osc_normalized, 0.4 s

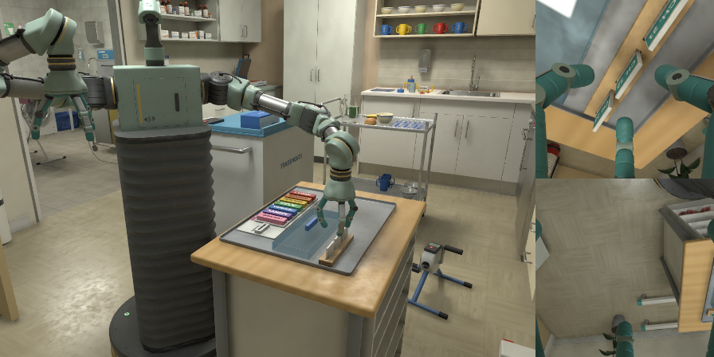R 374 -254 392, 0 0 -100, 0 100 0, 142, tips 0 -82 147, 71 41 147, -71 41 147. L 543 426 86, 0 -1 -100, -15 99 -1, 60, tips 0 38 147, 33 -19 147, -33 -19 146. Base. Camera 1453 -160 584, -88 35 -31, 37 93 0

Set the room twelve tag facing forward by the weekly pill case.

[0.000, 0.000, 0.000, 0.000, 0.000, 0.000, -1.00, 0.000, 0.000, 0.000, 0.000, 0.000, 0.000, 0.000, 0.000, 0.000, 0.027, 0.015, -0.073, 0.016, -0.006, -0.001, 0.36, 0.000, -0.062, -0.001, -0.045, 0.027, -0.002, 0.036, 0.015, 0.000, 0.000, 0.000, 0.000]
